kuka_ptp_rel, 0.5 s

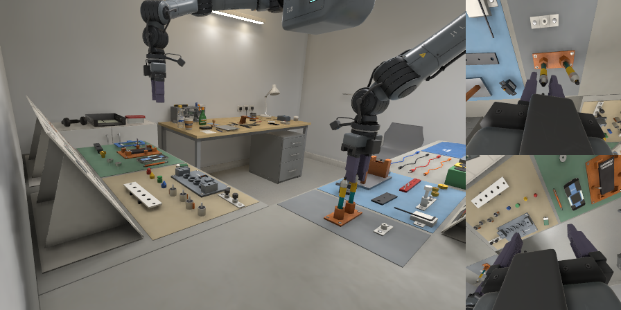R joints 83 19 -108 64 -69 3 137, 577 -161 286, 0 0 -100, 0 -100 0, 94. L joints -46 59 -13 115 -35 -42 172, 120 368 116, 0 -1 -100, 100 0 0, 27. Torso joints 729. Base. Camera 719 844 360, -40 -87 -28, -91 40 4

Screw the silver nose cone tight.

R: PTP_REL {A1 0.08, A2 0.17, A3 0.02, A4 0.25, A5 -0.10, A6 -0.03, A7 0.05}
L: PTP_REL {A1 -4.24, A2 -19.90, A3 17.22, A4 -0.29, A5 -9.82, A6 -7.06, A7 -0.01}
SET_torso({t1 -0.8})
